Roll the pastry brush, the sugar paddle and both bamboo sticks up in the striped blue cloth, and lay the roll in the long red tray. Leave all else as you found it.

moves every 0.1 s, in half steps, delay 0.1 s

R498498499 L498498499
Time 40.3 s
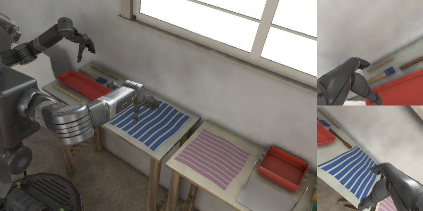C540 R495703476500600500547500588096t515488623i521606624m504606625r487607622l472604602e450636387 L416698581500600500453500412096t515512623i521394624m504394625r487393622l472396602e339694570

Lm500502500
Li498500500m500519499r500511501l500502501
Li496500500m500544485r500542494l502524507
Li495500500m501555462r502563467l506554496
Lm502540457r503550448l507560468
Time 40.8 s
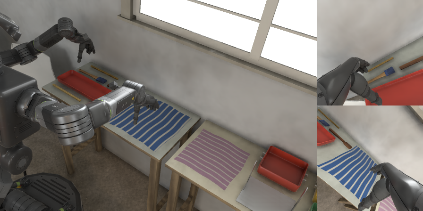C540 R495703476500600500547500588096t515488623i521606624m504606625r487607622l472604602e450636387 L416698581500600500453500412085t515512623i518395624m504429617r487424620l473412608e340694570

Li498500500m502517470l505538455
Ll501511465
Lm500501494l500500486
Li500501500m500500495r500499495l500499494
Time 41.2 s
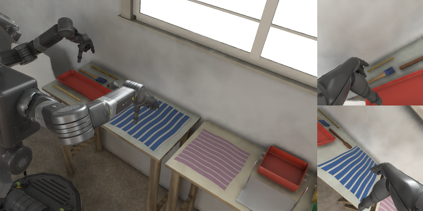C540 R495703476500600500547500588096t515488623i521606624m504606625r487607622l472604602e450636387 L416698581500600500453500412072t515512623i515395624m506457579r490461571l478462564e340694570

L498500504t500494501i500506501
L502504508501502498500t500489501i500511501e495494504
L507512517t500488501i500514501e487490507
L512520524503504499500t500487500i500514500e483484511
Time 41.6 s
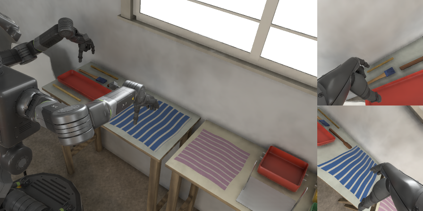C540 R495703476500600500547500588096t515488623i521606624m504606625r487607622l472604602e450636387 L417699582500600500452500412059t515504624i515404625m506457574r490460566l479461560e339694570

L516530533504506497500t500487500i500513500e480482512
L520540543504506497500t500487500i500513500e476480515
R497496501 L526542550505508496500t500487500i500512500e484486509
L530546554505508496500t500489500i500505500e497502501
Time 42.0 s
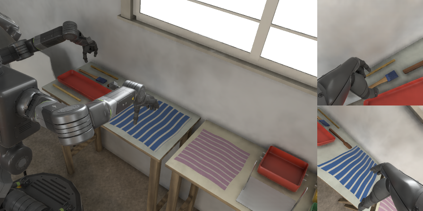C540 R495703476500600500547500588096t515488623i521606624m504606625r487607622l472604602e450636387 L421706590501600502449502414034t515488624i515421625m506457574r490460566l479461560e335690573

L532548555505510496500i500504500
L530550554505510496500t500493499i500511498m500500499r500500499l500499499
L527554548t500501500i500502500m500499500r499500500l500499500
L522558536502504496500t500496499i500504499m500499500r499500500
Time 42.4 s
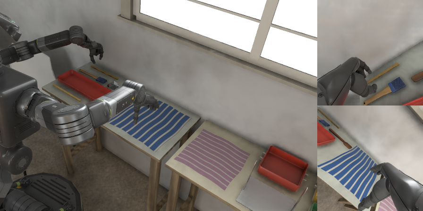C540 R495703476500600500547500588096t515488623i521606624m504606625r487607622l472604602e450636387 L427715601503600505444506418019t515478624i516431624m506457574r490460566l478461559e335692572

L515556524t500501500i500496501m500500501r500500501
L510550515501502498500r501500500
L507536508
L504526505
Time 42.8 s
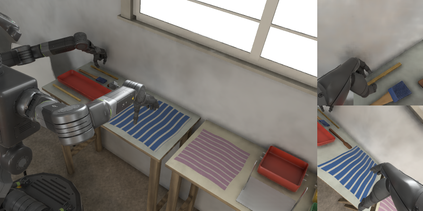C540 R495703476500600500547500588096t515488623i521606624m504606625r487607622l472604602e450636387 L430726606504600505443506418021t515478624i516428625m506456574r490460566l478460560e337696571

L501514503
hold
hold
hold
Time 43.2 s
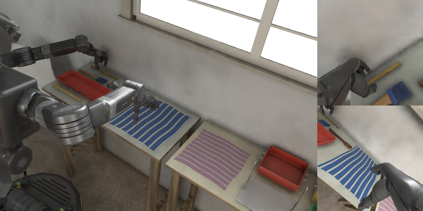C540 R495703476500600500547500588096t515488623i521606624m504606625r487607622l472604602e450636387 L431729606504600505443507418021t515478624i516428625m506456575r491460566l478460560e338698570

hold
L498498499
L498496499
L496494500
L496494500
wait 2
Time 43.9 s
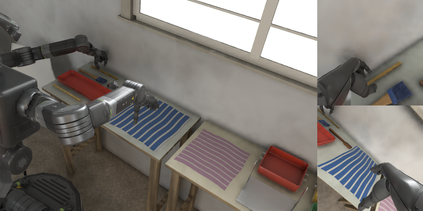C540 R495703476500600500547500588096t515488623i521606624m504606625r487607622l472604602e450636387 L431729607504600505443507418021t515478624i516428625m506456575r491460566l478460560e337698570

L500512500
L501526503
L501536503
L501532503
L500520500
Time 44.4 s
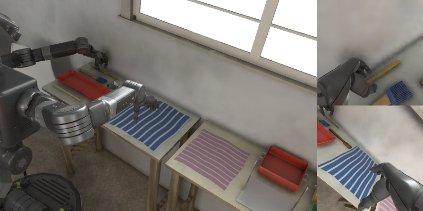C540 R495703476500600500547500588096t515488623i521606624m504606625r487607622l472604602e450636387 L431733607504600505443507418021t515478624i516428625m506456575r491460566l478460560e338700569

hold
L498498499
hold
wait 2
L497500501e498494504
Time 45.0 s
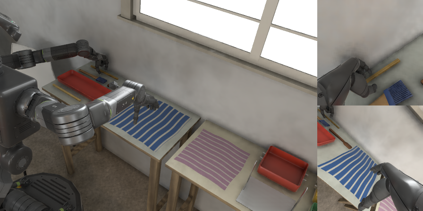C540 R495703476500600500547500588096t515488623i521606624m504606625r487607622l472604602e450636387 L431736607504600505443507418021t515478624i516428625m506456575r491460566l478460560e338702569

L497502501
L497502501502500501500
L498502499
L500504500
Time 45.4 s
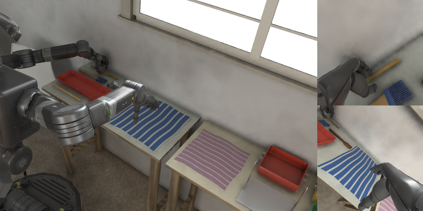C540 R495703476500600500547500588096t515488623i521606624m504606625r487607622l472604602e450637387 L431737607504600506442507418021t515478624i516428625m506456575r491460566l478460560e337701569

L499504502
L497504501
L497504501
L497506501
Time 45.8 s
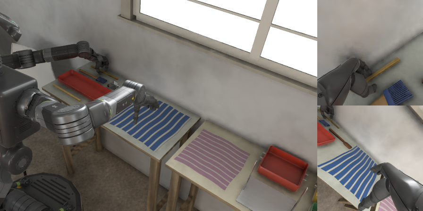C540 R495703476500600500547500588096t515488623i521606624m504606625r487607622l472604602e450637387 L431738608504600506442507418021t515478624i516428625m506456575r491460566l478460560e338701569

L498506499
L498506499501502498500
L498498499500500500500
L496498498500500500500t500500501
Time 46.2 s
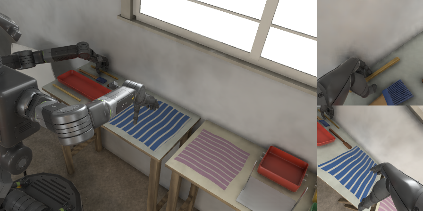C540 R495703476500600500547500588096t515488623i521606624m504606625r487607622l472604602e450637387 L432739608504600506442507419021t515479624i516428625m506456575r491460566l478460560e338702569

L498498499
hold
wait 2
L497500501496500503500
L499502502491500504500t501501500
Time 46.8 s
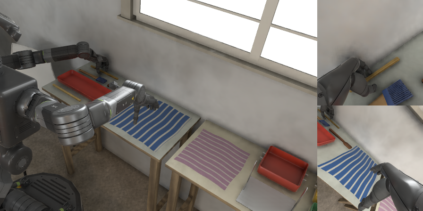C540 R495703476500600500547500588096t515488623i521606624m504606625r487607622l472604602e450637387 L432739608504600506442507419021t515478625i516428625m506456575r491460566l478460560e338702569

L499500502493500505500
hold
hold
Lt500497500i499502500
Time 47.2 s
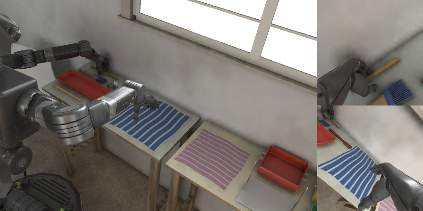C540 R495703476500600500547500588096t515488623i521606624m504606625r487607622l472604602e450637387 L432739608501600502442502419021t515478625i516428625m506456575r491460566l478460560e340701568

Lt500495500i499504500
Lt500495500i500505500
L498498499t500495500i500505500
Lt500495500i500505500
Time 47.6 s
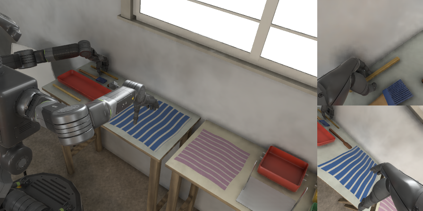C540 R495703476500600500547500588096t515488623i521606624m504606625r487607622l472604602e450637387 L432739608501600502442502419015t515474625i515432625m506457574r491460566l478460560e340701568

Lt500495500i500505500
Lt500495500i501505500
Lt500495500i501506500
Lt500495500i501506500
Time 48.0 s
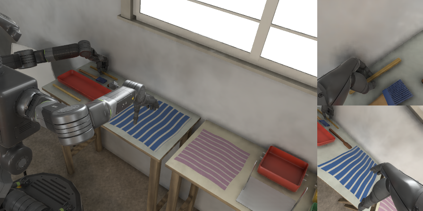C540 R495703476500600500547500588096t515488623i521606624m504606625r487607622l472604602e450637387 L432739608501600502442502419007t515469625i516438626m506457574r491460566l478460560e340701568

Lt500494500i500506500
Lt500494500i500506500
Lt500495498i500504498
Lt501489496i502510496m500500498r500500498l501500498
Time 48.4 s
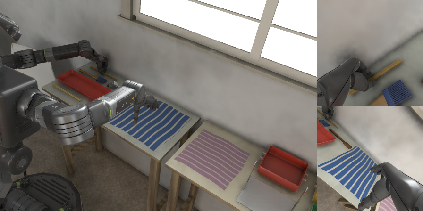C540 R495703476500600500547500588096t515488623i521606624m504606625r487607622l472604602e450637387 L432739608501600502442502419001t515466626i516442627m506457574r491460566l478460560e340701568

Lt501483493i503516493m500500497r500500497
Lt502482493i503517493m500500497l501500497
Li503518493m500500497r500500497
Lt502483494m500500497r499500497l500500498
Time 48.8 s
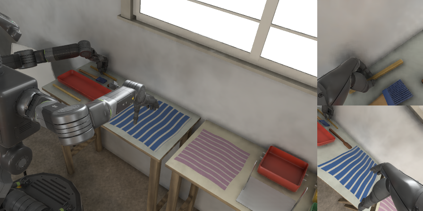C540 R495703476500600500547500588096t515488623i521606624m504606625r487607622l472604602e450637387 L432739608501600502442502419000t515464624i516443625m506456572r491460563l479460557e340701568

Lm500500497l500500498
Lm500500497r500500497l500500498
hold
L498494499m500500497r500499497l500499498
L498490499
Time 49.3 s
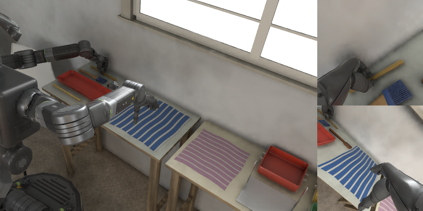C540 R495703476500600500547500588096t515488623i521606624m504606625r487607622l472604602e450637387 L432739608501600502442502419000t515464624i516443625m506456568r490460560l479460554e340701568

L497482496498498499500m500500497r500499498l500499498
L497474496
L497464494
L494458490m500499498r499499499l500499499
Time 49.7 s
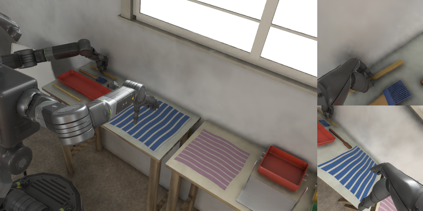C540 R495703476500600500547500588096t515488623i521606624m504606625r487607622l472604602e450637387 L432737607501600501443502418000t515464624i516443625m507456564r490459557l478459552e340700568

L490456485
L488456480
L486462479
L488470480
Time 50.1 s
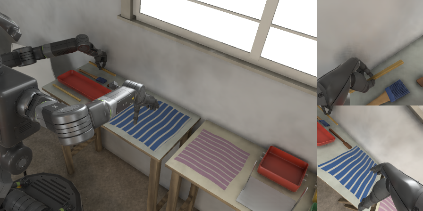C540 R495703476500600500547500588096t515488623i521606624m504606625r487607622l472604602e450637387 L430729605501600501443502418000t515464624i516443625m507455563r490458556l478458551e339697570

L488476485
L493482487
L495488493
hold
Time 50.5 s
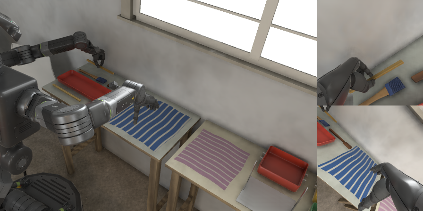C540 R495703476500600500547500588096t515488623i521606624m504606625r487607622l472604602e450637387 L429724602501600501443502418000t515464624i516443625m507455563r490458556l478458551e337696571

hold
hold
L498498499 B500498500
B499492498
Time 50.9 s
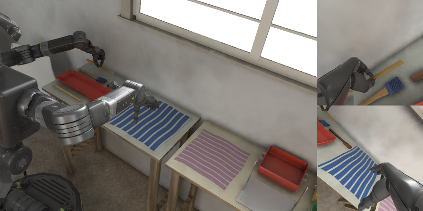C540 R495703476500600500547500588096t515488623i521606624m504606625r487607622l472604602e450637387 L429724601501600501443502418000t515464624i516443625m507455563r490458556l478458551e337696571

B498484497
B496474495
B495465493
B494458492
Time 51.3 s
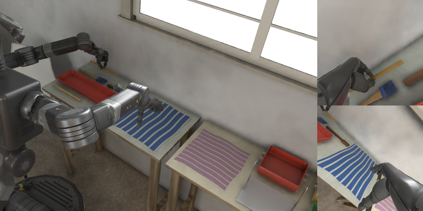C540 R501703471500600500548500588096t515488623i521606624m504606625r487607622l472604602e454637383 L436724596501600501442502419000t515464624i516443625m507455563r490458556l478458551e343696567

B493452491
B492446490
B491441488
B491438488
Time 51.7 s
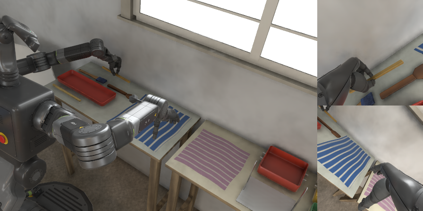C540 R519703454500600500551500586096t515488623i521606624m504606625r487607622l472604602e468637369 L457724581501600501440502420000t515464624i516443625m507455563r490458556l478458551e362696556

B491437488
B491436488
B491437487
B491438488
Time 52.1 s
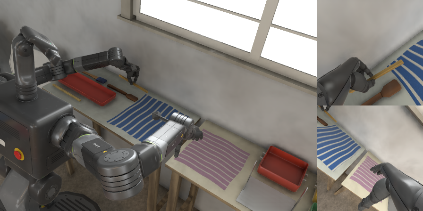C540 R540703432499600500554500584096t515488623i521606624m504606625r487607622l472604602e485637349 L482724561501600501437502422000t515464624i516443625m507455563r490458556l478458551e386696540

B492442488
B492447490
B493453491
B494460492
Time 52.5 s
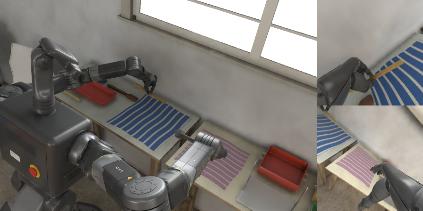C540 R558703411499600500556500583096t515488623i521606624m504606625r487607622l472604602e501636330 L505724542501600501434501424000t515464624i516443625m507455563r490458556l478458551e408696524

Lt503483494r500499499 B496467493
B497475495
B498485497
B499493499
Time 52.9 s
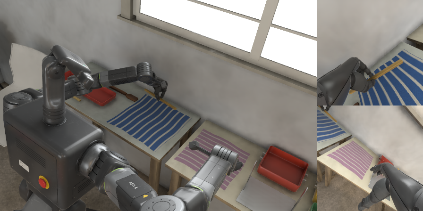C540 R568703400499600500558500582096t515488623i521606624m504606625r487607622l472604602e510636319 L517724532501600501433502426000t515464624i516443625m507455563r490457556l478458551e421696514

hold
hold
hold
hold
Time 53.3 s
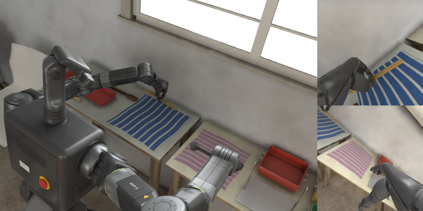C540 R567703400500600500558500582096t515488623i521606624m504606625r487607622l472604602e511636317 L517724532501600501433501426000t515464624i516443625m507455563r490457556l478458551e422696513

hold
hold
hold
L494500494500498500500
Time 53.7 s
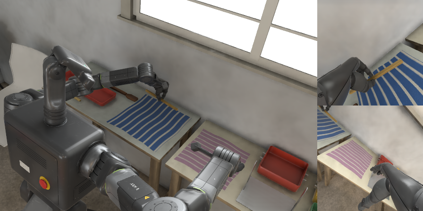C540 R568703399499600500558500582096t515488623i521606624m504606625r487607622l472604602e512637317 L517724532501600501433502426000t515464624i516443625m507455563r490457556l478458551e423696513

L490502485
L483506473500494500500
L477510463500492500500
L469514452500490500500
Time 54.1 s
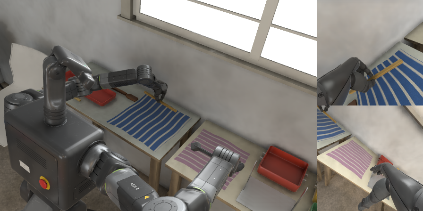C540 R568703400500600500558500582096t515488623i521606624m504606625r487607622l472604602e512637317 L515725528501600501435501424000t515464624i516443625m507455563r490457556l478458551e422697513

L464516445500488500500
L463522442500488500500
L469528447500490500500
L476536460
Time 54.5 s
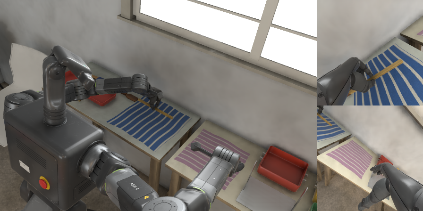C540 R568703399500600500558500582096t515488623i521606624m504606625r487607622l472604602e512637317 L509729518502600501441502419000t515464624i516443625m507455562r490457556l478458551e419703513

L482538470e490520497
L487528482
L490518488
L494508494
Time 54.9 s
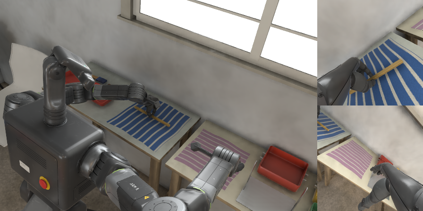C540 R568703400500600500558500582096t515488623i521606624m504606625r487607622l472604602e512637317 L506736512501600501442502418000t515464624i516443625m507455562r490457556l478458551e417707512

hold
hold
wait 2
L498500499
L500502500
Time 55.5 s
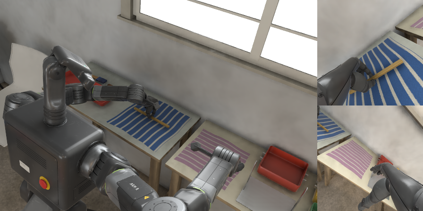C540 R568703399500600500558500582096t515488623i521606624m504606625r487607622l472604602e511637317 L506737512501600501442502418000t515464624i516443625m507455562r490457556l478458551e416708512

L500506500
L500504500
L498504499
L498504499
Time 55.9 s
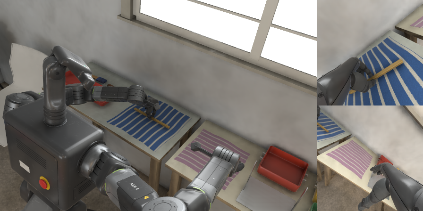C540 R568703399500600500558500582096t515488623i521606624m504606625r487607622l472604602e511637317 L506738512501600501442502418000t515464624i516443625m507455562r490457556l478458551e416708511

L497506501
L497506501
L497504501
L497502501
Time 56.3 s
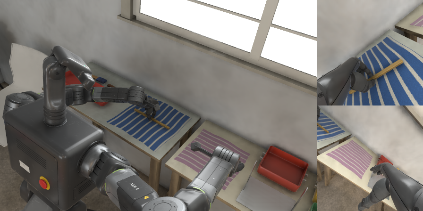C540 R568703399500600500558500582096t515488623i521606624m504606625r487607622l472604602e511637317 L506739512501600501442502418000t515464624i516443625m507455562r490457556l478458551e416709511

L497500501
hold
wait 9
L500498500t501484495i502515494m500500501r500500501
L498496499t501493497i501506497m500502503r500501502l501502502
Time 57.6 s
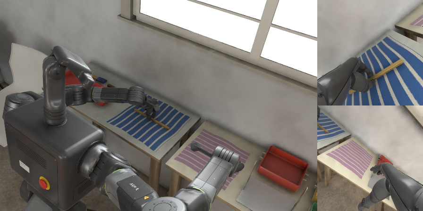C540 R568703399500600500558500582096t515488623i521606624m504606625r487607622l472604602e512637317 L506739512501600501442502418000t515464624i516443625m507455563r490457556l478458551e416709511

Lt500504500i500495500m500503507r500502505l501502506
Lt500509500i499490500m500501510r500502509l501502507
Lt500510500i499490500r500501507
Lt500507500l500501503
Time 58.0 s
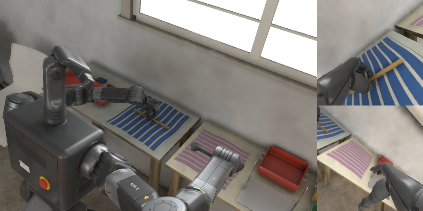C540 R568703399500600500558500582096t515488623i521606624m504606625r487607622l472604602e512637317 L506739512501600501442502418008t515470624i516436625m507457571r490460563l479461557e416709511

Lt500502500i500498500r500500502
Ll500500501
hold
L497492501
L497482501
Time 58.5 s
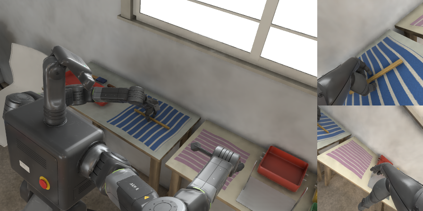C540 R568703399500600500558500582096t515488623i521606624m504606625r487607622l472604602e511637317 L506739512501600501442502418015t515474624i515432625m507457574r490460566l479461560e416709511

L497464501
L495448502
L484438505
L464440513
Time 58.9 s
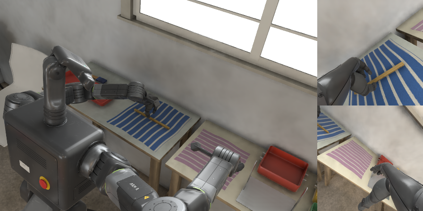C540 R568703399500600500558500582096t515488623i521606624m504606625r487607622l472604602e511637317 L506732512501600501442502418015t515474624i515432625m507457574r490460566l479461560e417707512

L439456522499500502500
L413474536e424490532
L396490542
L388496540
